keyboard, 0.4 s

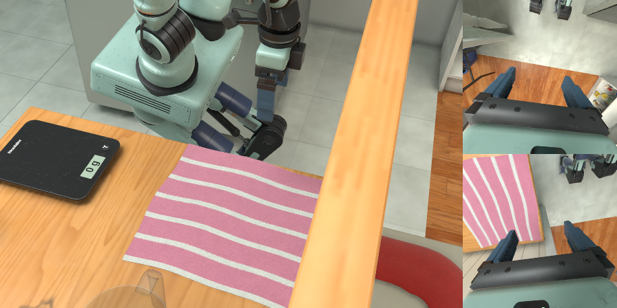R 84 625 756, 0 100 0, 31 0 95, 94. L 324 576 1041, 0 100 0, 31 0 95, 94. Camera 1555, 1 72 70, 100 -1 0

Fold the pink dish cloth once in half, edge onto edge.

R> a71 f31 s43
